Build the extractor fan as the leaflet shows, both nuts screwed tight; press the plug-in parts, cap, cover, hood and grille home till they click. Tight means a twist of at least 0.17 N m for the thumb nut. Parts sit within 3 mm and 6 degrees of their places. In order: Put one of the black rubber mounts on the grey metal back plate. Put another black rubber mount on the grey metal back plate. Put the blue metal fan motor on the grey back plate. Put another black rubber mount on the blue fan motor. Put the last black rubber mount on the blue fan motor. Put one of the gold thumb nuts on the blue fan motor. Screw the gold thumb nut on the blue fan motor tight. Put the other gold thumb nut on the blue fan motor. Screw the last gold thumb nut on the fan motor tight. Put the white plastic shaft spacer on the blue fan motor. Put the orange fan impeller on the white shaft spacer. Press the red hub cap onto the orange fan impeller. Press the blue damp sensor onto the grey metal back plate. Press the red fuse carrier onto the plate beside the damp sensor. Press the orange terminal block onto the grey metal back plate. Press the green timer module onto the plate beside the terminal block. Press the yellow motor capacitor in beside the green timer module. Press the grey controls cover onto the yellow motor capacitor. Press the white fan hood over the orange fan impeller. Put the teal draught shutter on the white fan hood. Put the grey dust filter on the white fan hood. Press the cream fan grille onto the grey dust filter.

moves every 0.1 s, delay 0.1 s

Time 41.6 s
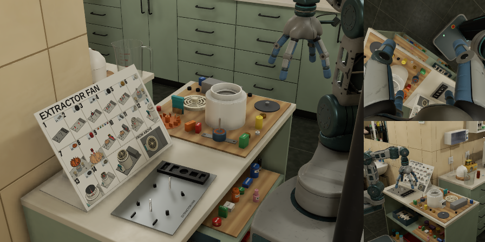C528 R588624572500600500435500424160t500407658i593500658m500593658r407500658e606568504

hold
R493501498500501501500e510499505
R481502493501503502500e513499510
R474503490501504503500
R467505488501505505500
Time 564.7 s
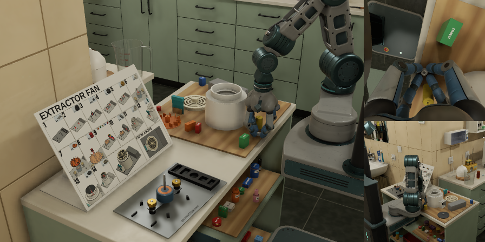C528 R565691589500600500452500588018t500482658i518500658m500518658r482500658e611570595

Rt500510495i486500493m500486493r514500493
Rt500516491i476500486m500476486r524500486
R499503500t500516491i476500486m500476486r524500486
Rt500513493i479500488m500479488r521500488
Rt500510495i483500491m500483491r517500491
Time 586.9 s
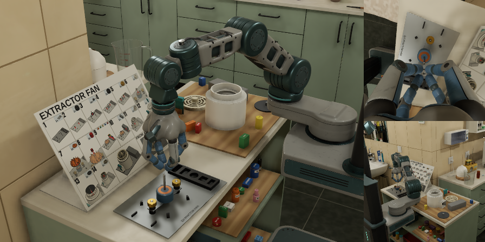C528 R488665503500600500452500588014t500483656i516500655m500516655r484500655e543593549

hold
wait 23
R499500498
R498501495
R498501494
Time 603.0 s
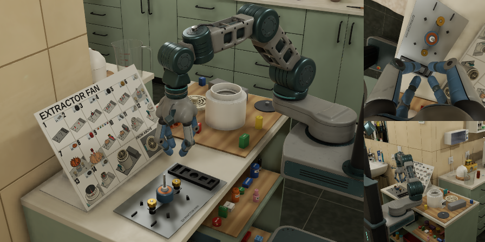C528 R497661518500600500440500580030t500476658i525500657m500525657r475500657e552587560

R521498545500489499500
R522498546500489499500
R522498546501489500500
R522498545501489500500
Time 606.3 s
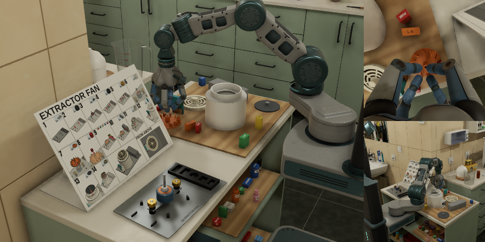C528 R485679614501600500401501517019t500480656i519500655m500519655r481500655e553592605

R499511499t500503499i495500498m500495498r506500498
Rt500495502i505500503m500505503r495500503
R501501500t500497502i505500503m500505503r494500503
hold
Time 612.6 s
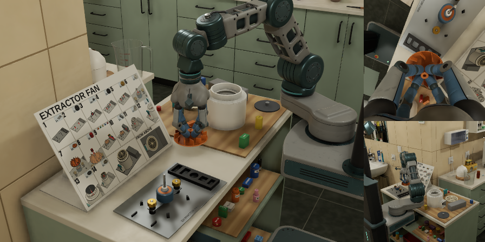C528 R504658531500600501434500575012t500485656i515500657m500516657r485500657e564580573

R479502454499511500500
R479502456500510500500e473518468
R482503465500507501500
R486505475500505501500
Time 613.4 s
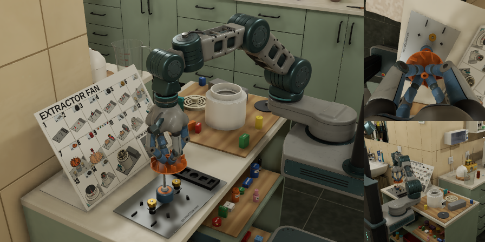C528 R489661503500600500451500587012t500485656i515500657m500516657r485500657e544591551

R493503489500501500500
R498501497
hold
hold
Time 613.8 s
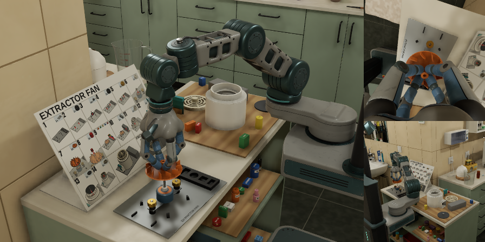C528 R487662499501600500452500588012t500485656i515500657m500516657r485500657e541594546

hold
R500501500
R500502499
R500503499t500511495i480501488r520501489
R500503499
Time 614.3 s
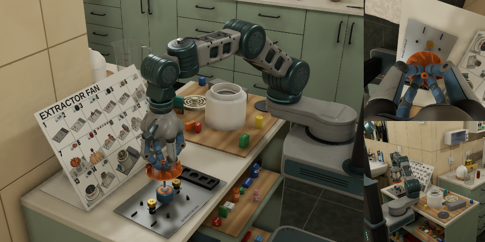C528 R487663499500600500452500588012t500485656i515500657m500516657r485500657e541594546

R500503500
R500503500
hold
hold
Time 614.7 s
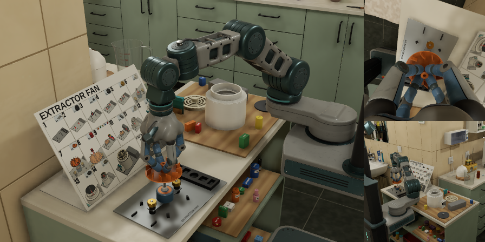C528 R486664499500600500452500588012t500485657i515500657m500516657r485500657e541594546

R500500500
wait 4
R501501500
hold
R501501500
R500501500
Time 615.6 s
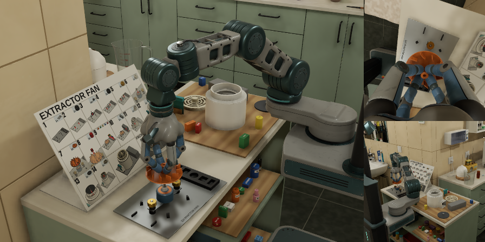C528 R487665499500600500452500588012t500485657i515500657m500516657r485500657e541594546

R500502500
hold
R500501500
R500501500
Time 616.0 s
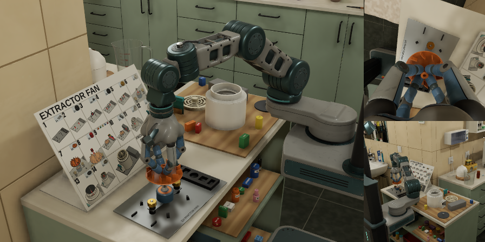C528 R487665499500600500452500588012t500485657i515500657m500516657r485500657e541594546

R500502500
R500502500
R500502500
hold
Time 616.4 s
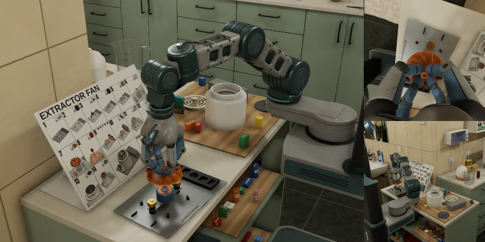C528 R487666499500600500452500588012t500485657i515500657m500516657r485500657e541595546

R500502500
hold
R500502500
hold
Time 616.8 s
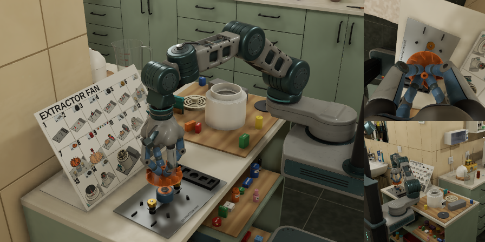C528 R487667499500600500452500588012t500485657i515500657m500516657r485500657e541595546

R500501500
R500501500
hold
R500501499
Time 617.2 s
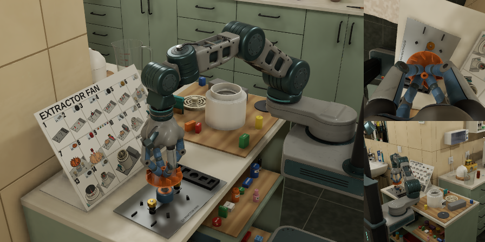C528 R487668499500600500452500588012t500485657i515500657m500516657r485500657e541595546

hold
hold
R500500500
R500501500
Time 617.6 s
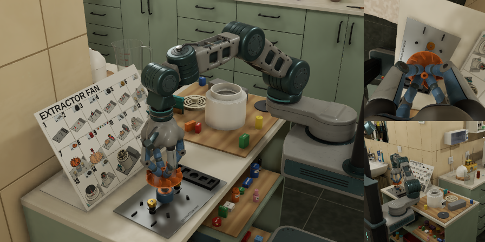C528 R487668499500600500452500588012t500485657i515500657m500516657r485500657e541595546

R500502500
R500502501
R500502501
R500504501
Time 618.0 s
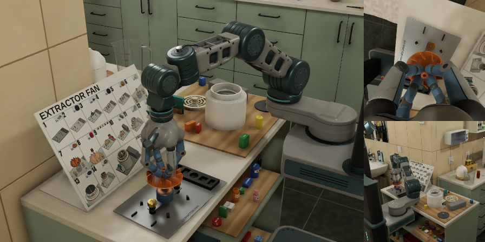C528 R487668499500600500452500588012t500485657i515500657m500516657r485500657e541595546

R500505500
R500505500
R501506500
R501506500
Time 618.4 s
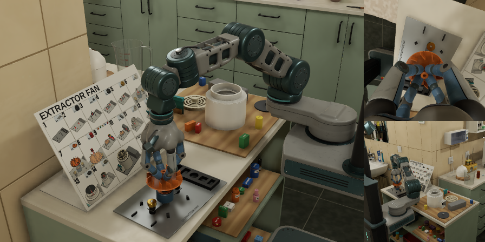C528 R487670499500600500452500588012t500485657i515500657m500516657r485500657e540596546

R500506500
R500506500
R500505500
R500503500
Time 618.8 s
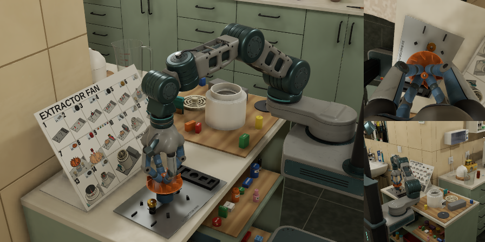C528 R487673499500600500452500588012t500485657i515500657m500516657r485500657e540597546

R500502500
hold
R501501500e501504501
R500501500m499480489r520500488
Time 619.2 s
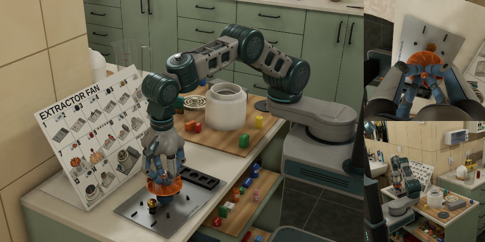C528 R487674499500600500452500588012t500485657i515500657m500516657r485500657e540597546

R500502500
hold
R500501500m499480488
R500501500m499480488
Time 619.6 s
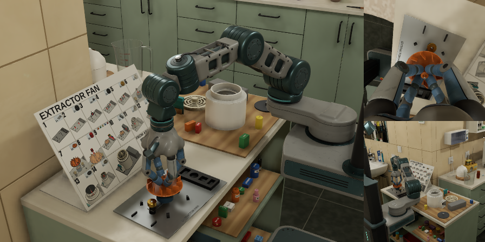C528 R487675499500600500452500588012t500485657i515500657m500516657r485500657e540598546

R500502500m499480488
Rm499480488
R500501500m499480489
R500502500m499480489
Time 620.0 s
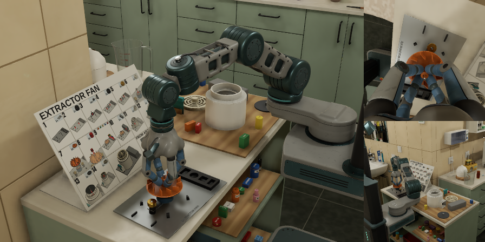C528 R487676499500600500452500588012t500485657i515500657m500516657r485500657e540598546

Rm499480489
Rm499480488
Rm499480488
Rm499480488
Rm499480489
Rm499480489
R500501500m499480489
Rm499480488
R500502500m499480488
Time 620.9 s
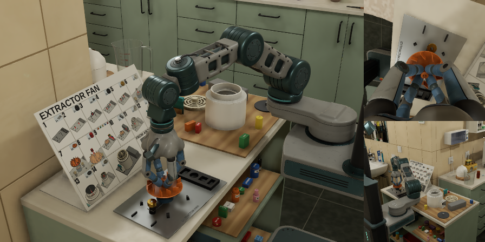C528 R487676499500600500452500588012t500485657i515500657m500516657r485500657e540599546

Rm499480488
R500500500m499480489
Rm498480489
Rm498480489
Rm498480488
Rm498480488
Rm498480488
Rt500510495i482500490m499482490r518500490
Rt500505498i492500496m499492496r509500496
Rt500499500i501500500m500501500r499500500
Rt500497500i503500500m500503500r497500500
Rt500496500i504500500m500504500r496500500
Rt500496500i504500500m500504500r496500500
R501500501t500497500i502500500m500502500
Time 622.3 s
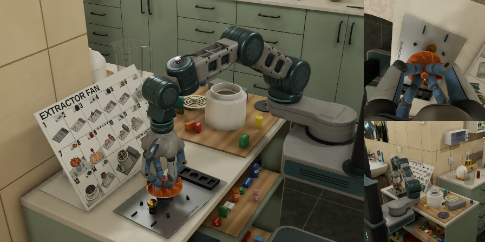C528 R487676499500600500452500588019t500481657i519500657m500519657r481500657e540599545

Rt500497500i502500500m500502500r498500500
hold
Ri502500500r499500500
hold
Rr499500500
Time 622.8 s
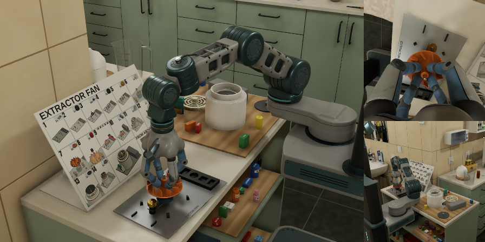C528 R487676499500600500452500588025t500478657i522500657m500522657r478500657e540598546

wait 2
R500496500
R500491500
R500488500
R500488500
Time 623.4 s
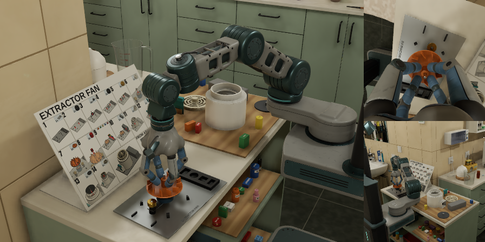C528 R487674499500600500452500588025t500478657i522500657m500522657r478500657e540598546

R499482500
R499475500
R500479500
R500491500500501500500
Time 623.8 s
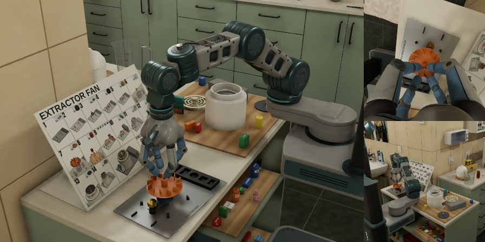C528 R486665499500600500452500588025t500478657i522500657m500522657r478500657e541595546

R500499500
R500500500500500500500
Rt500498500i502500500m500503500r498500500
R506498510500499500500
R513495523500498500500
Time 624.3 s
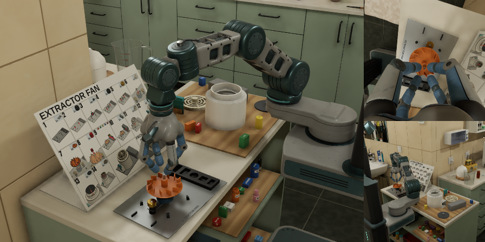C528 R486664499500600500453500588026t500477657i523500657m500523657r477500657e541594546

R516491532500498500500
R517491532500498500500
R519494536500497500500
R521496543500497500500
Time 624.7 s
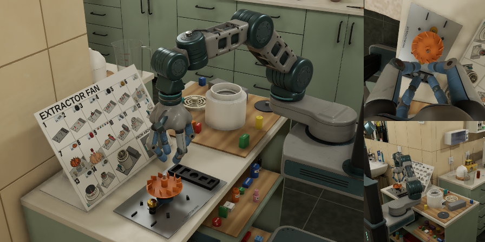C528 R493662510500600500450500587030t500476657i524500657m500525657r476500657e548588556

R522497547500498499500
R523498547500497499500e530489533
R522499547500497499500
R523498548500497499500
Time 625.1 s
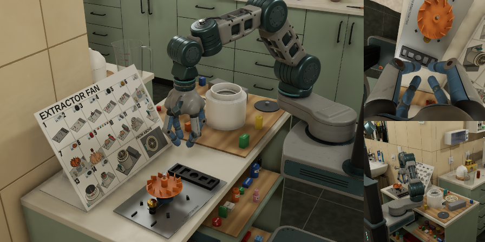C528 R502661530499600500446500584030t500476657i524500657m500525657r476500657e561582570

R521499547
R521499547501498500500
R521498547501497500500
R521498548500497499500
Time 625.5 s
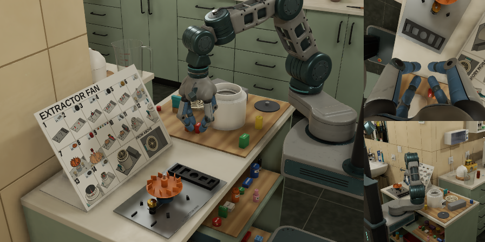C528 R511660550499600500443500582030t500476657i524500657m500525657r476500657e574576582

R511500548500497499500
R496501549
R486500549501498499500
R484500550501498499500
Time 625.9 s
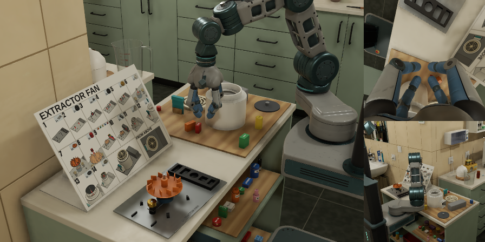C528 R516660571499600500440500580030t500476657i524500657m500525657r476500657e582574591

R485500550500498500500
R484500549500498500500e491509515
R479502547501497500500
R472506544501497500500
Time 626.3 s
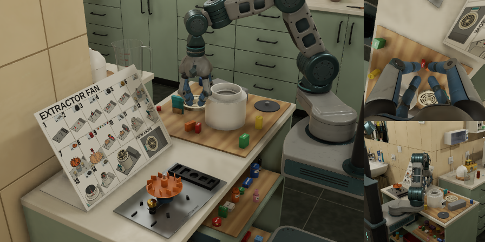C528 R509660592500600499437501578030t500476657i524500657m500525657r476500657e579576597

R467508542500497501500
R468508542500497501500
R468507542501498501500
R467507541501498501500
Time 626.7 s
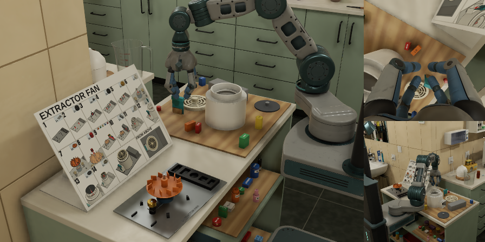C528 R497662611500600499433501575030t500476657i524500657m500525657r476500657e566583604

R466507541501497501500
R467507541501497500500e465529515
R473512533
R482518522501499501500
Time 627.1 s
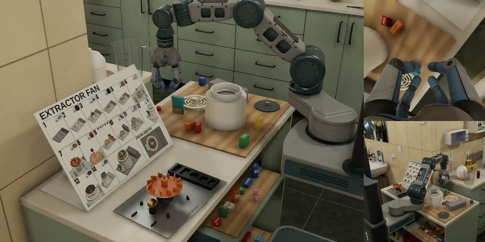C528 R483665630501600499430501572030t500476657i524500657m500525657r476500657e551593611

R489520516
R491520515
R493515510
R496507504
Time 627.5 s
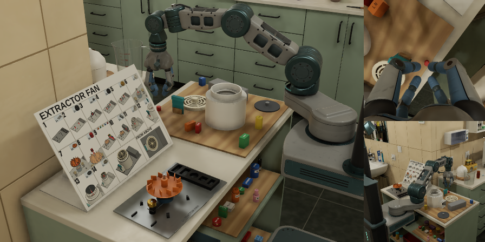C528 R477673638500600500430500571030t500476657i524500657m500525657r476500657e544601615

hold
hold
hold
R500505499
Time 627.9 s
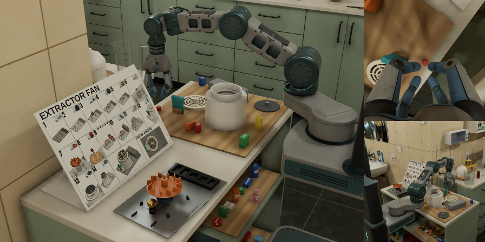C528 R476675639500600500430500571030t500476657i524500657m500525657r476500657e543602615

R499511499
R499515500
R499515500
R499514500
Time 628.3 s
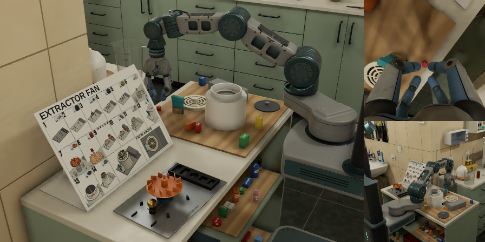C528 R475679639500600500430500571030t500476657i524500657m500525657r476500657e543603615

R499513500
R499512500
R500511500
R500507500
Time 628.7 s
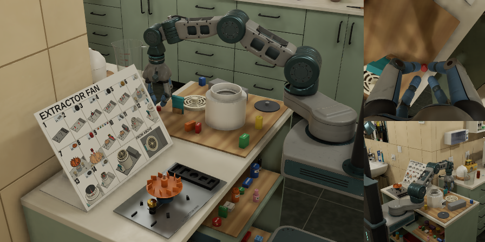C528 R475685639500600500430500571030t500476657i524500657m500525657r476500657e542605616

hold
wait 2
R500501500
R500502500
R500503500
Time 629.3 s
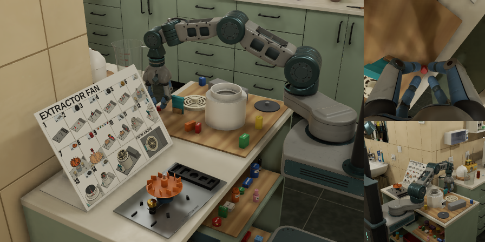C528 R475687639500600500430500571030t500476657i524500657m500525657r476500657e542606616

R500504500
R500504500
R500504500
R500504500
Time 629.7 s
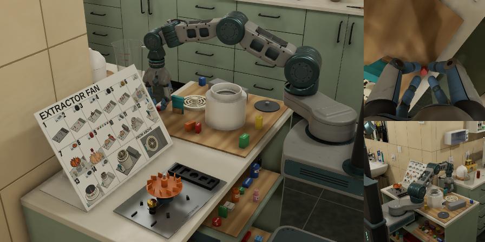C528 R475689639500600500430500571030t500476657i524500657m500525657r476500657e541607616

R500504499
R500504500
R500502500
hold
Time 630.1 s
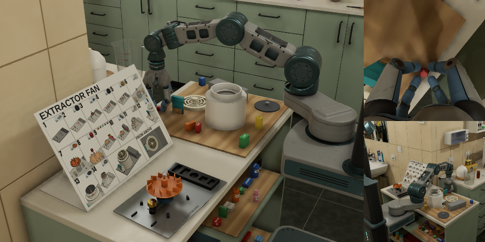C528 R475690639500600500430500571030t500476657i524500657m500525657r476500657e541607616

hold
hold
Rt500504500i496500500m500496500r505500500
hold
Rt500504500m500496500
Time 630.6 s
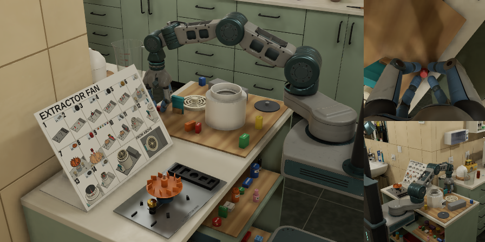C528 R475690639500600500430500571026t500478657i523500657m500523657r478500657e541607616

Rt500504500i496500500m500496500r505500500
Rt500504500i496500500m500496500r505500500
Rt500504500i496500500m500496500r505500500
Rt500505500i496500500m500496500r505500500
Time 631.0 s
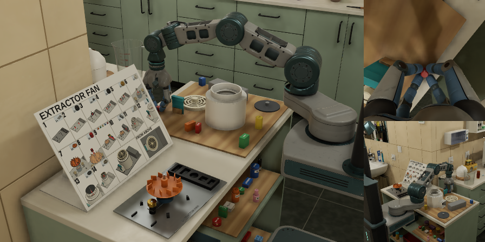C528 R475690639500600500430500571017t500483657i518500657m500519657r483500658e541607616

Rt500499500i501500500m500498500r500500499
Rt500506496i490500495m500491495r510500494
Rt500512493i480500489m500481489r520500488
Rt500517490i474500484m500475484r526500484
